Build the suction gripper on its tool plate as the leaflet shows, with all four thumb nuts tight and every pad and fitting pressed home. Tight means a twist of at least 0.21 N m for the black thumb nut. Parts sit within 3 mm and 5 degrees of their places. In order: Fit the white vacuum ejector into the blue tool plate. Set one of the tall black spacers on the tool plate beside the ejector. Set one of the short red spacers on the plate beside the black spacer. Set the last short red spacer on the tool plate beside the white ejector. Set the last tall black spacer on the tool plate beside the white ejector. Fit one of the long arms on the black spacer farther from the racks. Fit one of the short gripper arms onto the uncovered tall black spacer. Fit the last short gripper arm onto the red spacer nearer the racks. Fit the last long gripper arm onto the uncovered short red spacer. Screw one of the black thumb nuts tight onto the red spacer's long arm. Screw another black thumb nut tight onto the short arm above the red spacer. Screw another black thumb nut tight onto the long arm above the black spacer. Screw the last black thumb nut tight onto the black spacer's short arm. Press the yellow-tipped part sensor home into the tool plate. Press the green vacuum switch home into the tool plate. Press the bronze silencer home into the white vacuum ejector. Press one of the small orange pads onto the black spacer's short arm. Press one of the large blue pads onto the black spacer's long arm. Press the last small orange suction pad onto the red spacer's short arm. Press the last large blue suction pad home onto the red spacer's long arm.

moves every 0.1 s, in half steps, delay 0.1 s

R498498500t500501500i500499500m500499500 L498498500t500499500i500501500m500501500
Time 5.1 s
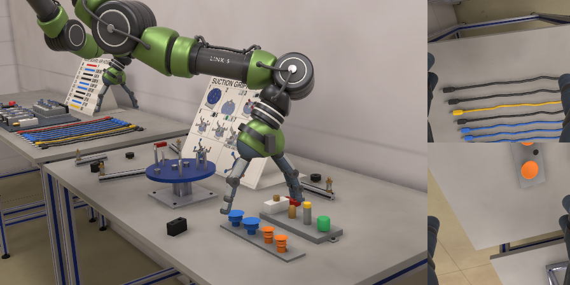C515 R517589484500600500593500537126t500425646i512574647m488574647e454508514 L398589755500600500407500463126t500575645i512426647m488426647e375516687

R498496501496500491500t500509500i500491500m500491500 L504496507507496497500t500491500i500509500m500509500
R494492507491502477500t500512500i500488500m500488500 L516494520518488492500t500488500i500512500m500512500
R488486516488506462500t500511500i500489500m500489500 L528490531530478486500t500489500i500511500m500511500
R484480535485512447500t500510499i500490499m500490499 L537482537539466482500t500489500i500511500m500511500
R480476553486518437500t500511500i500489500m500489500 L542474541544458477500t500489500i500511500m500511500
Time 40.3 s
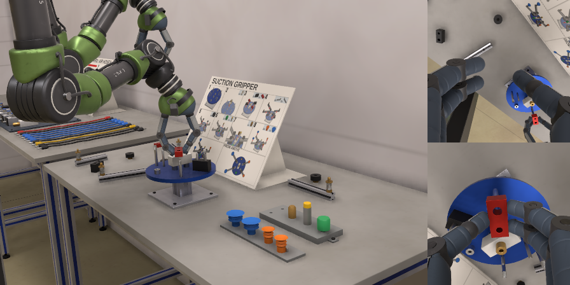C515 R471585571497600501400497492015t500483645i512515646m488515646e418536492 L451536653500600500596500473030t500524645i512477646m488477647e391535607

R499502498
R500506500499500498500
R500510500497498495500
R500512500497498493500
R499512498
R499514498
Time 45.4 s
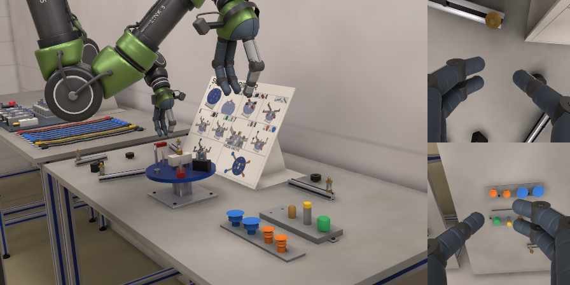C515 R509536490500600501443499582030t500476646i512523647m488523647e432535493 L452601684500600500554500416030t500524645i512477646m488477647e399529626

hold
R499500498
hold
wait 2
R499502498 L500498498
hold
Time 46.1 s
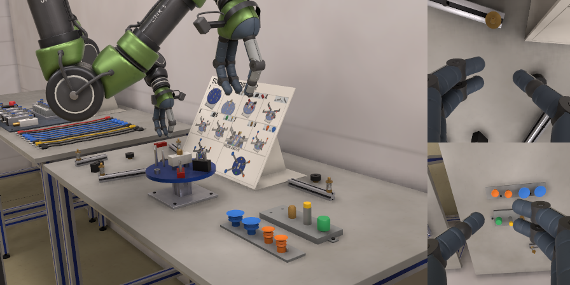C515 R509536490500600500443500582030t500476646i512523647m488523647e433535493 L452601684500600500554500416030t500524645i512477646m488477647e399529626

L500498498
hold
hold
B500503500
B501513500
B502526500
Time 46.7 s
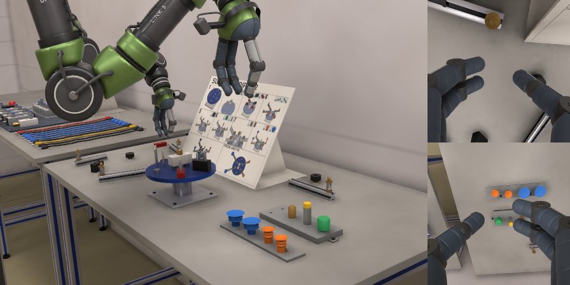C515 R509537490500600500443500582030t500476646i512523647m488523647e432535493 L452601684500600500554500416030t500524645i512477646m488477647e399529626

L496502507 B503538500
B504547501
B505552501
B504553501
B504550500
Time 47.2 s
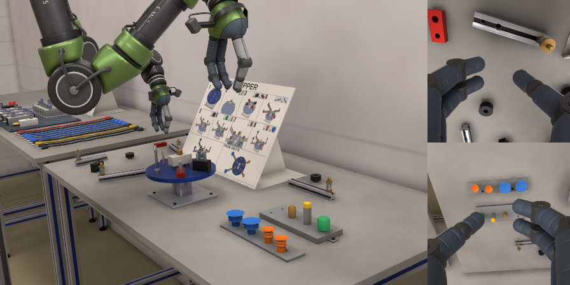C515 R503537511500600500443500582030t500476646i512523647m488523647e427535514 L446601705500600500554500416030t500524645i512477646m488477647e394529647

B503543500
B503532500
B502519501
B501507500
hold
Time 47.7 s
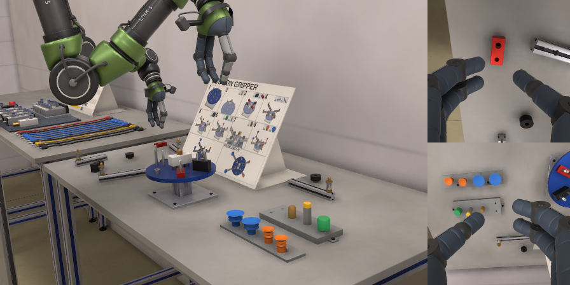C515 R498536532500600499443500582030t500476646i512523647m488523647e422535534 L441601725500600500554500416030t500524645i512477646m488477647e388529666

hold
hold
hold
hold
hold
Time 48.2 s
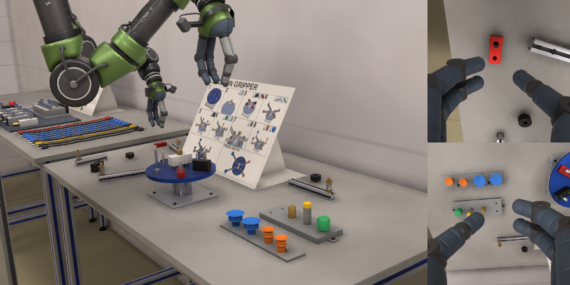C515 R498537530500600500443500582030t500476646i512523647m488523647e422535534 L441600724500600500554501416030t500524645i512477646m488477647e388529666

hold
hold
hold
hold
hold
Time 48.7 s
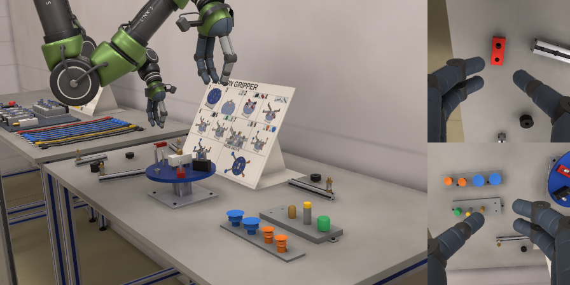C515 R498537531500600500443500582030t500476646i512523647m488523647e422535534 L441601725500600500554500416030t500524645i512477646m488477647e388529667

L498518501
L497538503
L497552503
L498552501
L496538499
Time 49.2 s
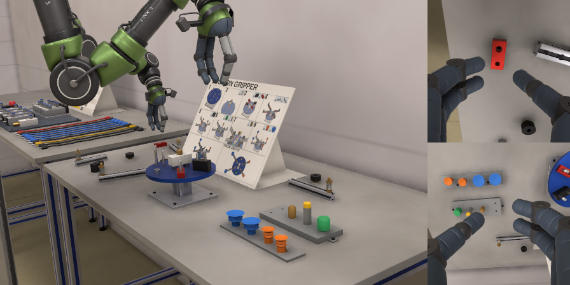C515 R498537531500600500443500582030t500476646i512523647m488523647e422535534 L441606725500600500554500416030t500524645i512477646m488477647e389528668

hold
L499504498500502498500
hold
L499498498
hold
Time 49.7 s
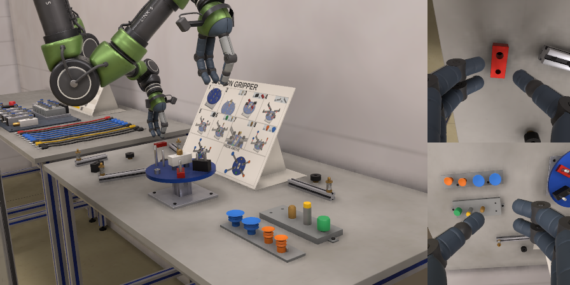C515 R498537531500600500443500582030t500476646i512523647m488523647e422535534 L441611725500600500553500415030t500524645i512477646m488477647e390527670

L500508500
L502526500
L502538500
L500540498
L500530500t500496500i500504500m500505500
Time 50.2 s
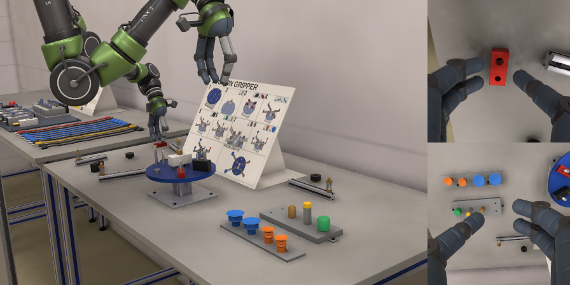C515 R498537531500600500443500582030t500476646i512523647m488523647e422535534 L441616726500600500553500415030t500524645i512477646m488477647e391526672

L499518498
Lt500496500i500504500m500505500
Lt500496500i500504500m500506500
Lt500496500i500504500m500505500
Lt500496500i500504500m500506500
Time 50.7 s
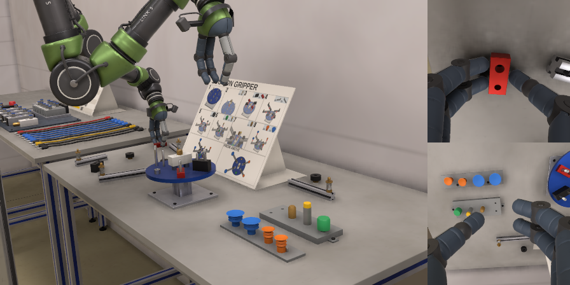C515 R498537531500600500443500582030t500476646i512523647m488523647e422535534 L441619726500600500553500415020t500519645i512482646m488483647e392525674

Lt500501500i500504500m500501499
Lt500498499i500501500m500503499
Lt500493497i500504498m500506497
Lt500488496i500506498m500508497
Li500507497m500509497
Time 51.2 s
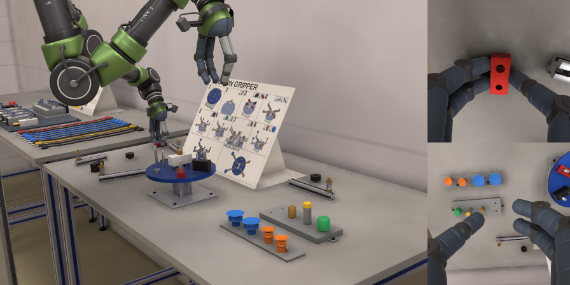C515 R498537531500600500443500582030t500476646i512523647m488523647e422535534 L441619726500600500553500415016t500518645i512484646m488485647e392525674

L496498499
hold
hold
hold
L499476494502506499500
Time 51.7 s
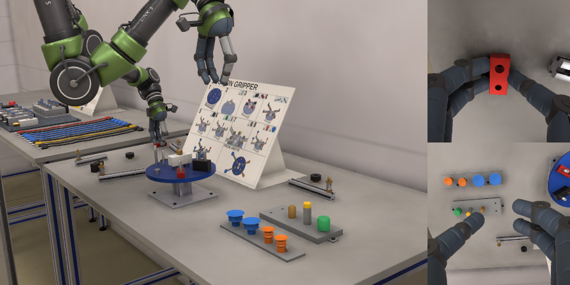C515 R498537531500600500443500582030t500476646i512523647m488523647e422535534 L441619726500600500553500415015t500517645i512484646m488485647e392525674

L502452484507516497500
L506434464514538491500
L509428445522560487500
L509434432528574486500
L511444427529580488500
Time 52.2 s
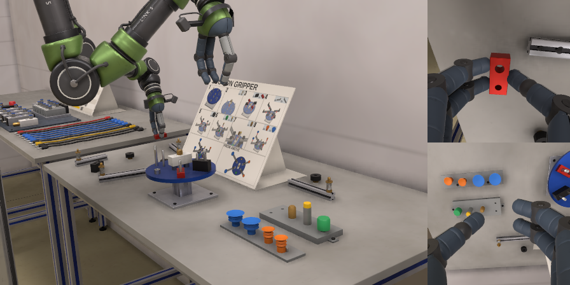C515 R498537531500600500443500582030t500476646i512523647m488523647e422535534 L443608720507599508531506405015t500517645i512484646m488485647e388530664

L511456425531582491500
L513462427530584493500
L513468427532584495500
L513470427533582497500
L513474425533582497500
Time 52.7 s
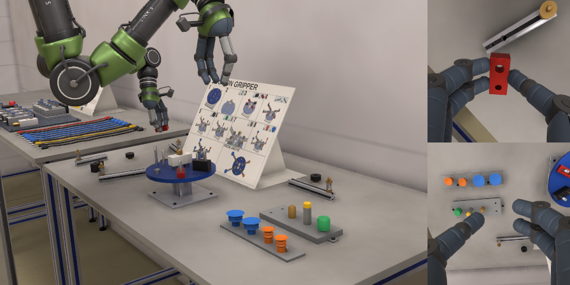C515 R498537531500600500443500582030t500476646i512523647m488523647e422535534 L446599705523595523472529408015t500517645i512484646m488485647e380535647

L513474427533582499500
L513476427534582502500
L513478427534582504500
L513480425536582506500
L513482425535580508500
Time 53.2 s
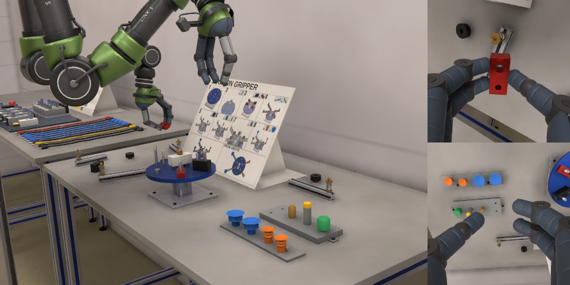C515 R498537531500600500443500582030t500476646i512523647m488523647e422535534 L449594689538588527427547451015t500517645i512484646m488485647e370536636

L513482425535580508500
L513482425535580508500
L513484425535582510500
L513484427535582510500
L515484427534582512500
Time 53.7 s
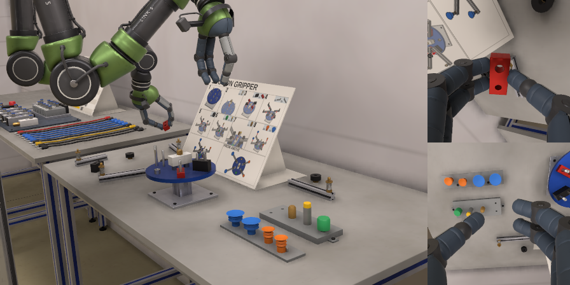C515 R498537531500600500443500582030t500476646i512523647m488523647e422535534 L453590673548584524412546515015t500517645i512484646m488485647e360536632

L515486427534580512500
L517486426534580512500
L515488426532580514500
L515488426532582514500
L515488427531582515500
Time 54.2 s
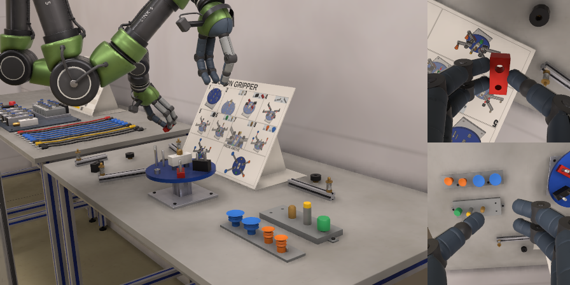C515 R498537531500600500443500582030t500476646i512523647m488523647e422535534 L456588658551584515432529567015t500517645i512484646m488485647e353535635

L515490427531582515500
L515490427529582517500
L515490427529582517500
L517490428527582517500
L517490428527582518500
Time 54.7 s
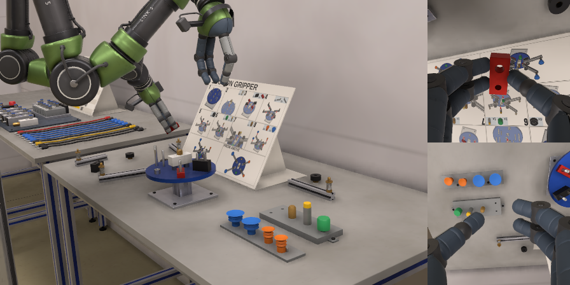C515 R498537531500600500443500582030t500476646i512523647m488523647e422535534 L460585641545589504489501599015t500517645i512484646m488485647e352535638

L516492430526582520500
L516494430524582520500
L516494430522584521500
L516494430519584523500
L516494430519584523500
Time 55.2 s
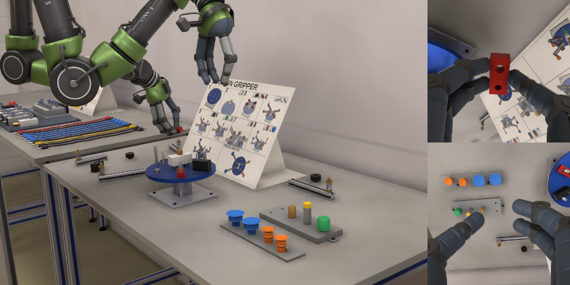C515 R498537531500600500443500582030t500476646i512523647m488523647e422535534 L464584625531595497550487586015t500517645i512484646m488485647e356535640

L518496432519584525500
L518496432516584526500
L518500432514582528500
L517502434512580529500
L513506443508568527500
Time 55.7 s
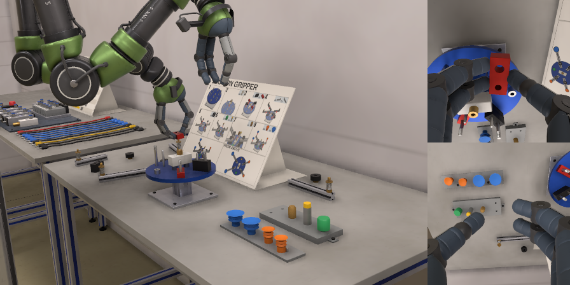C515 R498537531500600500443500582030t500476646i512523647m488523647e422535534 L467584612511599497590491544015t500517645i512484646m488485647e365536637

L510508457506554520500
L503506476501532513500
L500502490501516506500
hold
hold
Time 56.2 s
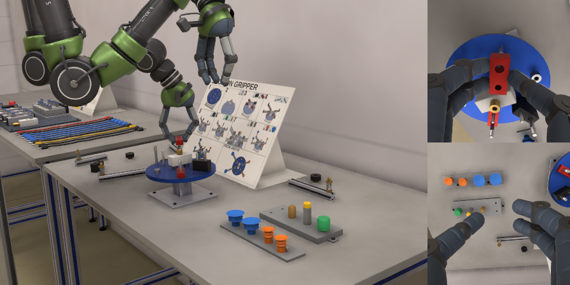C515 R498537531500600500443500582030t500476646i512523647m488523647e422535534 L469586603496600500600504508015t500517645i512484646m488485647e374536633

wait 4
L498500501
hold
hold
L497502503499502498500
L497506505497506497500
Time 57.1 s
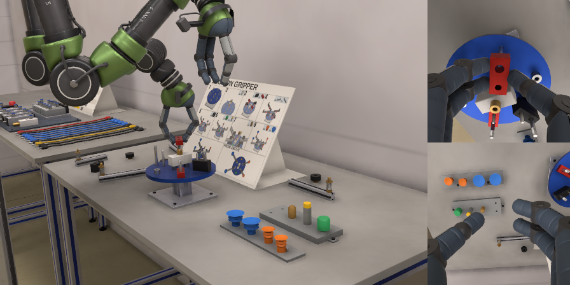C515 R498537531500600500443500582030t500476646i512523647m488523647e422535534 L469586603496600500600504508015t500517645i512484646m488485647e374536633

L497510505497508495500
L497512503
L496512501
L498512501
L498512501
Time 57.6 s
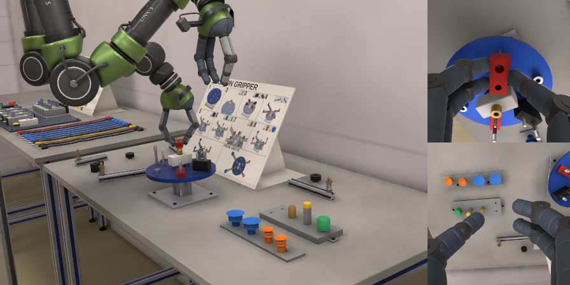C515 R498537531500600500443500582030t500476646i512523647m488523647e422535534 L469588604498600499600502505015t500517645i512484646m488485647e372536634

L498514501
L498514501
L498514501
L498514501
L498512501
